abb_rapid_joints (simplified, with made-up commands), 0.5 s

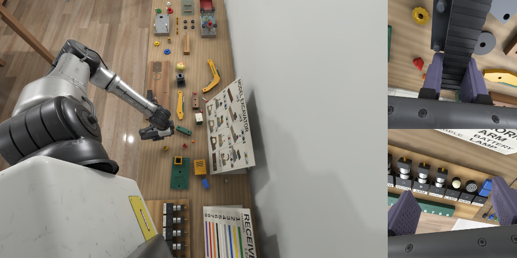R joints -57 2 0 142 0 -86 1, 60 -240 210, -1 -1 -100, 2 -100 1, 94. L joints 3 67 -64 110 35 -51 37, 215 384 107, 0 0 -100, 32 95 0, 25. Torso joints 614. Base. Head 61 69. Camera 187 49 937, 18 31 -93, 87 -49 0
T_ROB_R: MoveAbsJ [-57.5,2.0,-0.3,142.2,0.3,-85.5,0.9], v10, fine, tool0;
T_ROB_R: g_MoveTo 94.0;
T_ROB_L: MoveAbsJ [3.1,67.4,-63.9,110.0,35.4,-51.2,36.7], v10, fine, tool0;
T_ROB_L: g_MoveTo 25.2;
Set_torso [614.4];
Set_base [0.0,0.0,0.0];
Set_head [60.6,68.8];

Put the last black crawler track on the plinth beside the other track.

T_ROB_L: MoveAbsJ [15.7,74.4,-70.7,106.5,49.8,-47.3,-22.9], v200, fine, tool0;
T_ROB_L: g_MoveTo 14.1;
Set_head [60.5,68.8];
